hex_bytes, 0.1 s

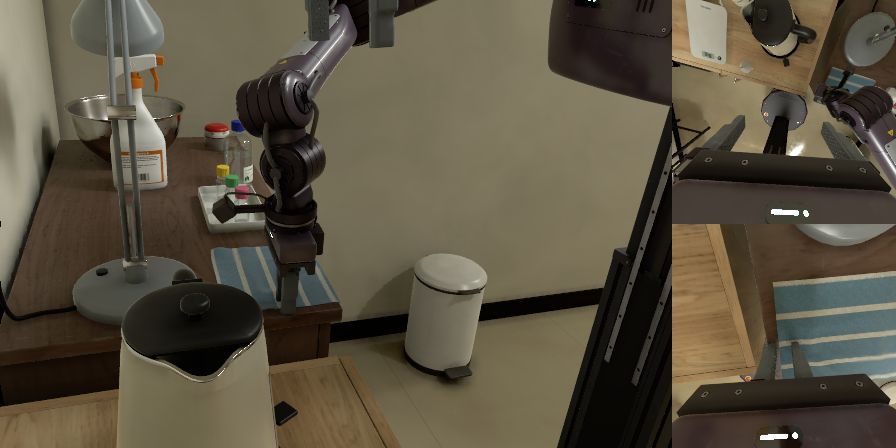R -41 439 709, -1 100 6, -29 -6 95, 21. L 15 56 569, 10 99 -5, -46 9 88, 110. Camera 453, 3 41 91, 100 -7 0

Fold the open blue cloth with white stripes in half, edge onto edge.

7FD808800800800800FFF8027F9801800800800000
